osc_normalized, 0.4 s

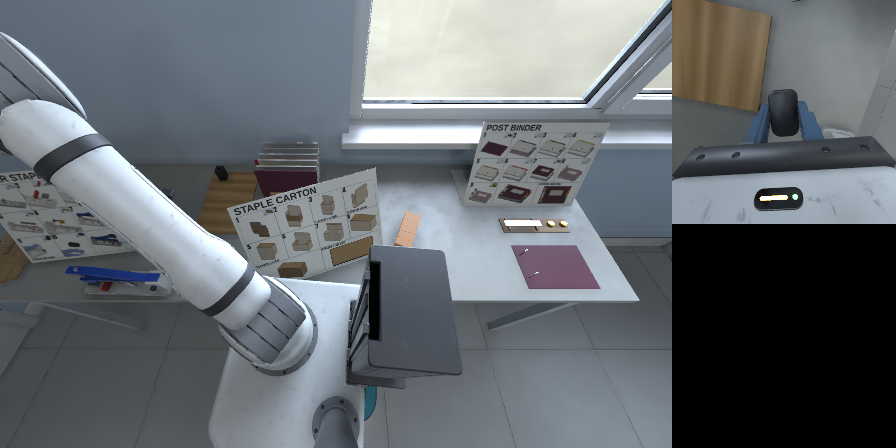R 436 -274 130, -24 -9 -97, -35 94 0, 34. Base. Head -85 58. Camera -70 81 793, 5 -53 -85, -100 -9 0

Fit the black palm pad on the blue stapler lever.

[0.287, 0.337, 0.100, 0.000, 0.006, -0.161, 1.00, 0.000, 0.000, 0.000, 0.000, 0.000]
